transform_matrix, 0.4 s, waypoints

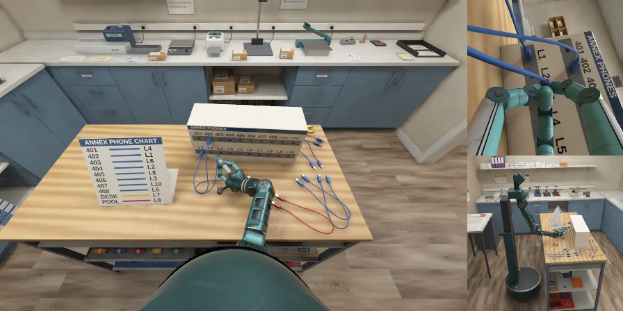R 615 59 83, 78 61 13, 30 -55 78, 9, tips 0 -10 149, 14 8 154, 10 -6 134. Base. Head 0 50. Camera 107 0 728, 64 0 -77, 0 -100 0
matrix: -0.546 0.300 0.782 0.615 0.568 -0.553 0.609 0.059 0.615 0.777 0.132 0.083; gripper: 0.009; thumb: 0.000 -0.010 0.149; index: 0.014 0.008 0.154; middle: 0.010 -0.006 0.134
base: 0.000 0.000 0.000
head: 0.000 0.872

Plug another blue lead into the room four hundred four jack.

matrix: -0.579 0.209 0.788 0.615 0.556 -0.606 0.569 0.018 0.596 0.768 0.235 0.128; gripper: 0.000; thumb: 0.000 0.006 0.139; index: -0.006 -0.004 0.142
